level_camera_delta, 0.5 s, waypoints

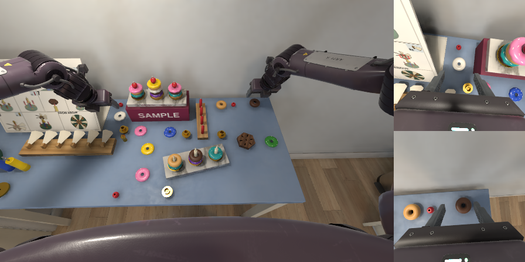R 279 564 581, -2 91 42, 100 1 3, 68. L -364 513 460, -2 90 43, 100 0 6, 70. Base. Head -2 56. Camera 636, 0 83 55, 100 0 0

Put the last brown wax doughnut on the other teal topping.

R509509508500500500500 L500500500 B500500500
